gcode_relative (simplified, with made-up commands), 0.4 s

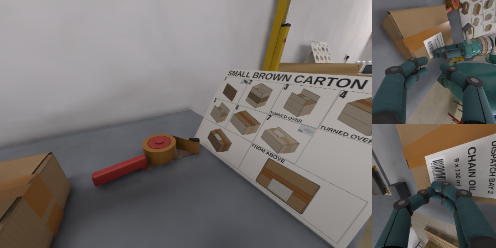R 208 387 918, -15 55 -82, 19 -80 -57, 0, tips 0 -6 145, 12 3 146, -12 3 146. L 196 504 1017, 23 -70 -68, -9 -71 70, 22, tips 0 20 145, 12 -19 147, -12 -19 147. Base. Head 0 26. Camera 200 0 1072, 90 0 -44, 0 -100 0

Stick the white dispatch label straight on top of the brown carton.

T1 G91 G1 X-1.3 Y3.4 Z-12.1
T2 G91 G1 X0.0 Y0.0 Z0.0 A0.0 B0.0 C0.0 S21.9
